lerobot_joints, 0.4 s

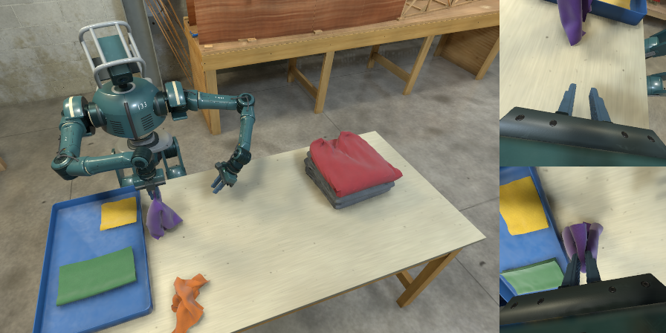R joints 88 5 -77 77 -94 102 -108, 469 38 1011, 0 0 -100, 1 100 0, 12. L joints 74 76 -89 100 -56 64 -80, 413 290 906, 0 -64 -77, -100 0 0, 26. Torso joints 388. Base. Camera 1327 156 1938, -68 22 -70, 31 95 0
{"right_j1.pos": 88.2, "right_j2.pos": 4.6, "right_j3.pos": -77.1, "right_j4.pos": 77.3, "right_j5.pos": -94.4, "right_j6.pos": 102.2, "right_j7.pos": -107.6, "right_grip.pos": 11, "left_j1.pos": 74.0, "left_j2.pos": 76.2, "left_j3.pos": -88.9, "left_j4.pos": 99.8, "left_j5.pos": -55.6, "left_j6.pos": 64.1, "left_j7.pos": -80.1, "left_grip.pos": 23, "t1.pos": 388.5, "forward.pos": 0.0, "left.pos": 0.0, "turn_left.pos": 0.0}

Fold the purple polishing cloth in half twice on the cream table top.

{"right_j1.pos": 86.8, "right_j2.pos": 10.7, "right_j3.pos": -75.5, "right_j4.pos": 82.8, "right_j5.pos": -93.9, "right_j6.pos": 100.5, "right_j7.pos": -107.7, "right_grip.pos": 6, "left_j1.pos": 74.0, "left_j2.pos": 76.2, "left_j3.pos": -88.9, "left_j4.pos": 99.7, "left_j5.pos": -55.6, "left_j6.pos": 64.1, "left_j7.pos": -80.1, "left_grip.pos": 23, "t1.pos": 388.5, "forward.pos": 0.0, "left.pos": -0.1, "turn_left.pos": 0.0}
